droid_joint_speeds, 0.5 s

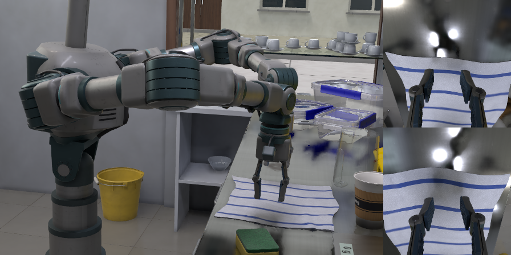R joints 113 28 -111 94 -75 77 -28, 523 -112 61, -1 0 -100, -100 2 1, 41. L joints 112 32 -110 95 -77 78 -33, 527 136 65, 0 0 -100, 100 -4 0, 42. Torso joints 287. Base. Camera 565 -1333 501, -18 96 -24, 98 19 3

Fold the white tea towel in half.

[0.00, 0.00, 0.00, 0.01, -0.01, -0.01, 0.02, 0.57, 0.00, -0.01, 0.00, -0.01, 0.00, 0.00, 0.01, 0.59, 0.000, 0.000, 0.000, 0.000]
